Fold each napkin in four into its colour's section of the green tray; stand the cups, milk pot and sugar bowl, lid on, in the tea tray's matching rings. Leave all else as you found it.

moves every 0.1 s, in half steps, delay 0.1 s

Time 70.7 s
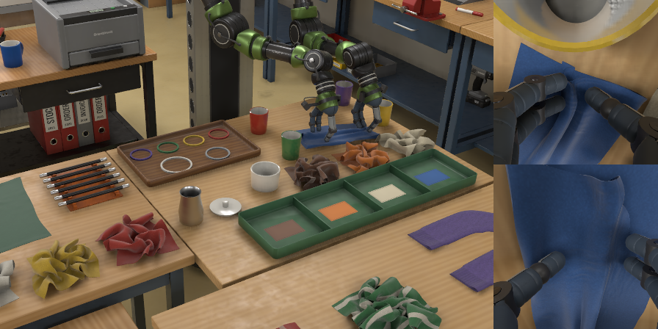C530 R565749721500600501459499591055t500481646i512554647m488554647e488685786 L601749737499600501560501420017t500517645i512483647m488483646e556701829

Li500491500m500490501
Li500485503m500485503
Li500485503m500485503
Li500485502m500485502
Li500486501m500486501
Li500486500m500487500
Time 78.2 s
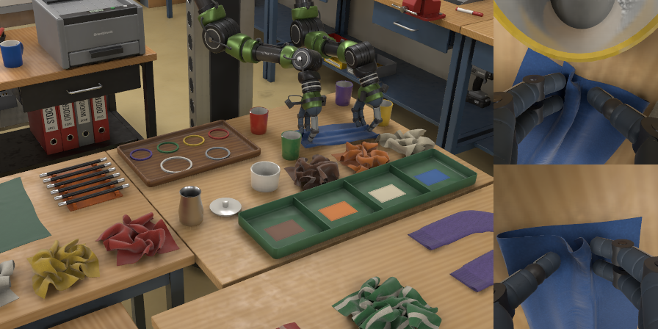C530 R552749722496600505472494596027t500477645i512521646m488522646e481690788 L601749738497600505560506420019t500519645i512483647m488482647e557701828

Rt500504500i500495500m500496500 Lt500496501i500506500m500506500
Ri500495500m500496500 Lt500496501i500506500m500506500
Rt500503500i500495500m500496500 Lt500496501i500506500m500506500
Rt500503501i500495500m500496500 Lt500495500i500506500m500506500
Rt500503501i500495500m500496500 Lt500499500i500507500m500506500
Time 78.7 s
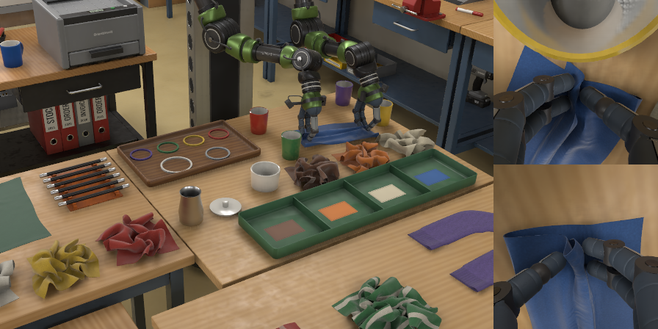C530 R552749722496600505472494596016t500482645i512514647m488517646e481690789 L601749738497600505560506420006t500513646i512490647m488488647e557701828

Rt500503501i500495500m500496501 Lt500501500i500507499m500506499
Rt500504500i500495500m500496500 Li500507499m500507499
Rt500505500i500495500m500495500 Lt500499500i500503499m500504499
Rt500505500i500495500m500494500 Lt500496499i500504498m500503499
R498502502t500505500i500495500 Lt500492497i500506496m500504497
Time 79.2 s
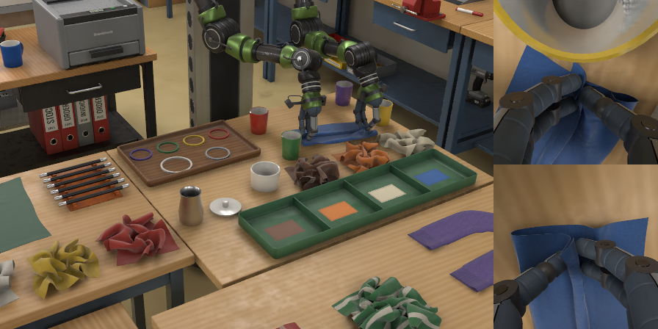C530 R552749722496600505472494596004t500488645i512507647m488511647e481690788 L601749739497600505560506420000t500511645i512496648m488496647e557701828

Rt500505500i500494500m500495500 Lt500492497i500508496m500505497
Rt500505500m500494500
Rt500501500m500493499
Rt500500499m500492499
Rt500506498i500493497m500495498
R498500500t500511496i500490496m500492496 L498502502t500489495i500510495m500508496
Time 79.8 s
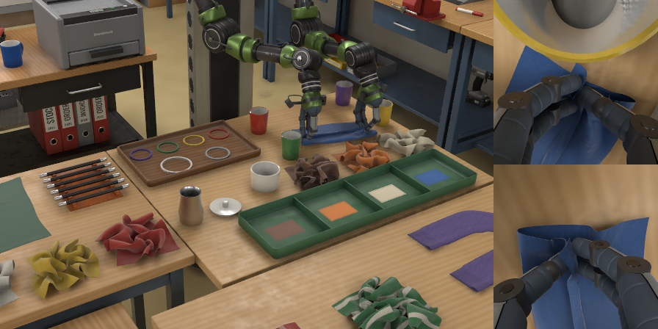C530 R552749722496600506472494596000t500490647i512504649m488507648e481690789 L601749739497600505560506420000t500510645i512496647m488496646e557701828

R498496500t500517493i500487493m500489494 L498496502t500485493i500513494m500511495
R498486498500500498500t500520490i500484491m500486492 L500488502i500514494
R500476496498498498500 L500474500500500498500
R499466494498496496500i500484492 L502464498498500498500
R499462494496494496500t500518491 L502458496496498496500
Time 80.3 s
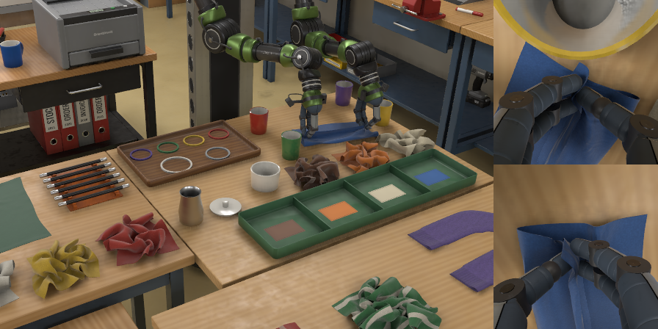C530 R553747722497600505471494596000t500491646i512504648m488506647e481691789 L601747739497600506560506420000t500509645i512497647m488497646e557701828

R499460492494492497500 L503458494494496497500i500513493
R501460490494490497500 L503460494493494495500
R501464488494492497500 L503464494
R501470490496492496500 L501470494496496496500
R499478492 L502478496
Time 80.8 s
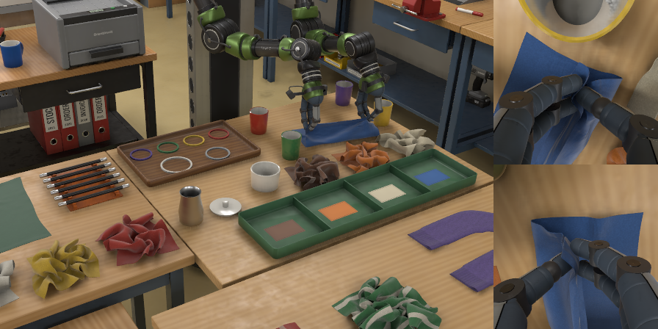C530 R553739720499600501466498594000t500492646i512504648m488506647e480691789 L602739737499600502562502422000t500509645i512497647m488497646e557700828

hold
hold
hold
hold
R498496498 L500496502
R500490496498498498500 L500488500
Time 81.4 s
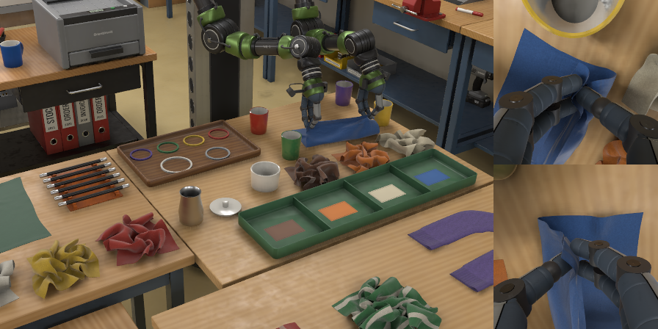C530 R554737719500600501464499593000t500492646i512504648m488506647e480691788 L602738736499600501563501422000t500509645i512497647m488497646e557700827

R501480490498496498500 L500480498498498498500
R504466483496494498500 L501464494496498496500
R509452475494492497500 L501452490494496497500
R513438470494490497500 L503436488493496495500
R514428466491486495500 L502426486491496495500
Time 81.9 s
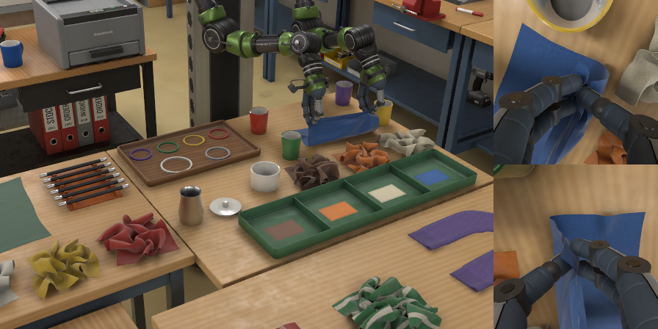C530 R555732716501600498461502592000t500492646i512504648m488506647e481690787 L602732735501600499564498423000t500509645i512497647m488497646e557700826

R512420466491486495500 L500420486491496495500
R510418469491486495500 L500418486491496495500
R509416471492488497500 L501416488491496495500
R509414473492490497500 L501414490493496495500
R507414475494492497500 L501414490494496497500
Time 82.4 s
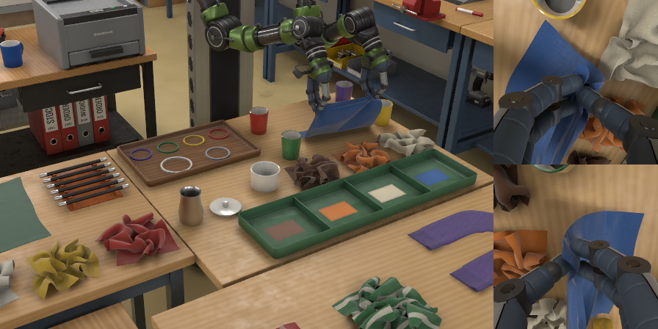C530 R558717709504600493453508588000t500492645i512504648m488505647e483687783 L603716732504600493566492425000t500509645i512497647m488497646e558699823

R507412477496494496500 L501412490
R506412479496496496500 L501412492496496498500
R506412481496496496500 L501412492
R504418485 L501416494496496496500
R503424488496498498500 L502422496
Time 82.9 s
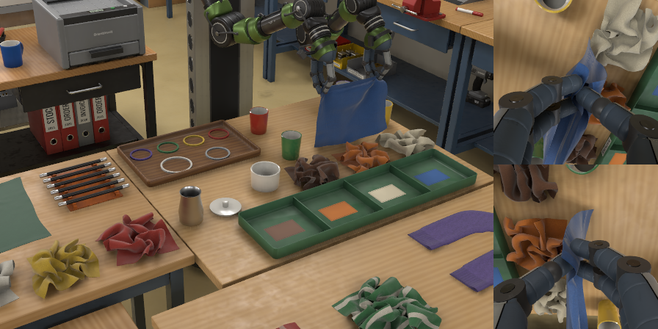C530 R560699704507599490450512586000t500492645i512504648m488505647e487682778 L604700730506599490567488427000t500509645i512497647m488497646e561695816

R501438492 L500438498
R499452494 L500452498498498498500
R498470496498498500500 L498472500
L498484500
hold
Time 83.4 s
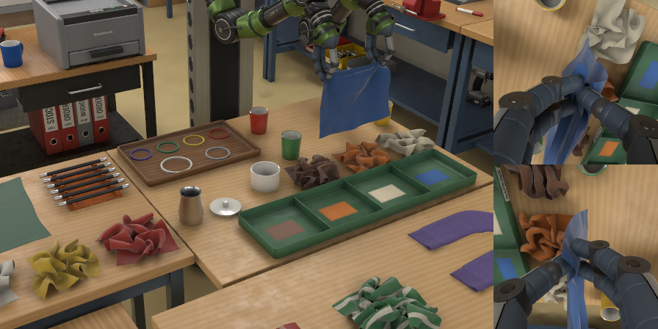C530 R561689703507599488449514585000t500492645i512504648m488505647e490678775 L604689729508599488568486428000t500509645i512497647m488497646e563692810

hold
hold
hold
hold
hold
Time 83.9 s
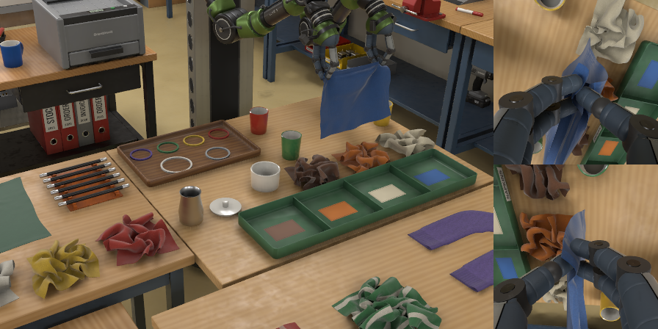C530 R560689703507599488449514585000t500492645i512504648m488505647e490677775 L604689729508599488568486428000t500509645i512497647m488497646e563692810

hold
hold
R496502504500502498500 L498506502500502500500
R495504509 L496516504
R493510513498504498500 L495530509498504498500
R492514517498506498500 L493542511498506496500
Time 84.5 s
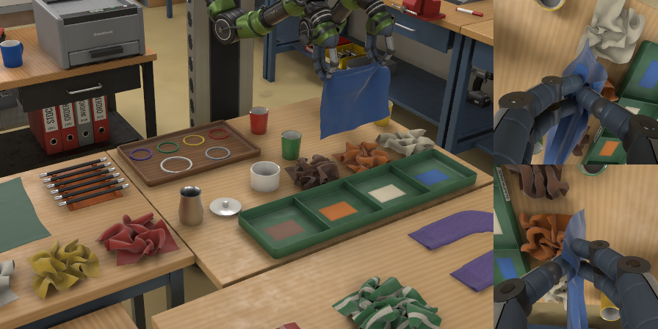C530 R560689703508599488449514585000t500492645i512504648m488505647e490678775 L604690729507599488568486428000t500509645i512497647m488497646e563692810

R489520523498508496500 L489552513498508496500
R487524528498508496500 L488558518498508496500
R484532532498508496500 L486558520496508496500
R482534534498508496500 L487554524498508496500
R478538537498508498500 L483550526498506498500
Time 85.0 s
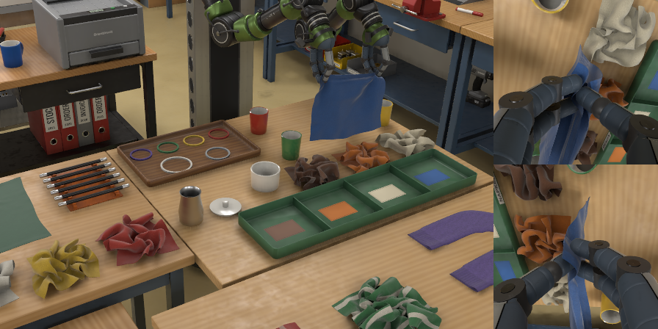C530 R559694707509599486454517587000t500493645i512504648m488505647e487683780 L603700731509599486564484425000t500509645i512497647m488497646e559697819

R474540539 L481546530
R473544541500506500500 L478544533500502500500
R473548543500506500500 L478540537500502500500
R471550546500506500500 L476538539500504500500
R471550548502506498500 L475538541
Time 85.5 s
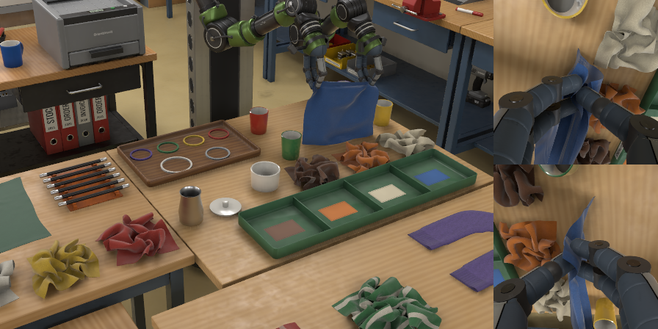C530 R555702715509598485458518589000t500493645i512504648m488505647e481689787 L599710737509598485562482423000t500509645i512497647m488497646e555701829

R469550546502506498500 L474538539
R471550546 L474540539500502498500
R473552543500504500500 L476540537
R473550543 L476542537502502500500
R473550541502502502500m500487494 L476542537
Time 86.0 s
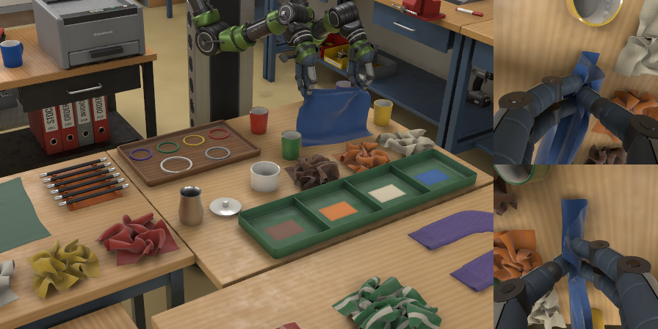C530 R549713724510598485461518590000t500493645i512504648m488505647e474696795 L595718745509598485560482422000t500509645i512497647m488497646e551704839

R473550541 L476544537502502502500
R475550541502502500500 L478542537
R475550543502502500500 L478542537502502500500
R475550543 L478542537
R475550541 L478542537502502500500
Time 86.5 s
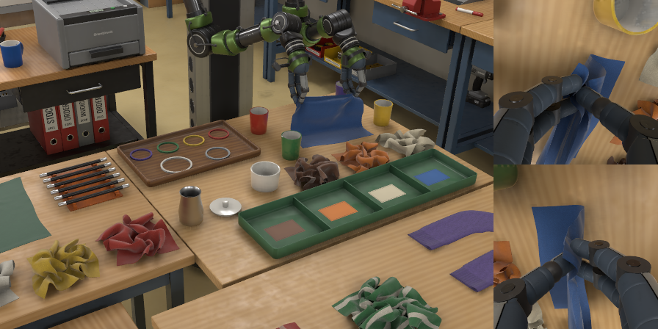C530 R544723732509599486462517591000t500493645i512504648m488505647e466700802 L591726752509599486559483421000t500509645i512497647m488497646e547705849

R475552541502502502500 L478542537
R475552541 L478544537
R475552541 L476544537500502500500
R474552539 L476544537502502502500
R474552539502502500500 L476544537
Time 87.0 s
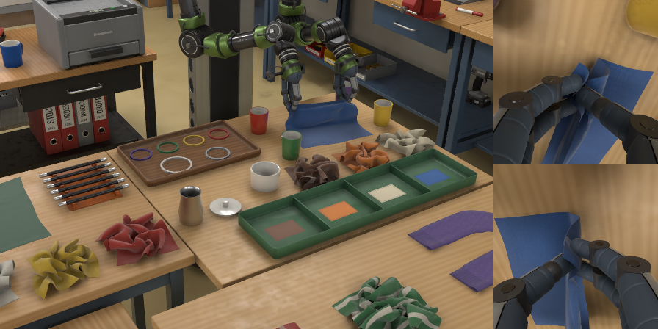C530 R540733740508599487463515592000t500493645i512504648m488505647e458703808 L586735759509599487558484420000t500509645i512497647m488497646e543705859

R474552539 L478544537
R476548537 L480542533
R480544533500502500500 L481536530500502500500
R483536526 L485530524
R488526520 L488522520
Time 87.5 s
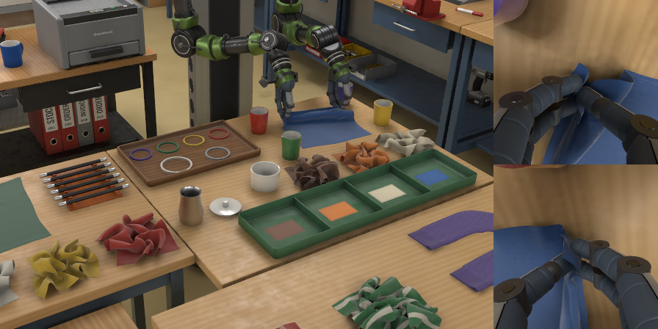C530 R535743747508599487464515592000t500493645i512504648m488505647e451705813 L582744765508599487558485420000t500509645i512497647m488497646e541705867

R491516513
hold
hold
hold
hold
